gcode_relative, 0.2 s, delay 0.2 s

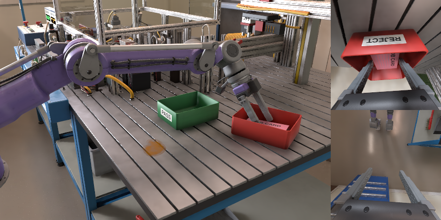R 445 87 311, 0 0 -100, 0 100 0, 80. L 172 958 35, 52 25 -81, -43 90 0, 75. Camera 727 290 451, -79 46 -41, 51 86 -1

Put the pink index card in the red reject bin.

T2 G91 G1 X0.0 Y0.1 Z-0.5 A0.0 B0.0 C0.0 S72.7
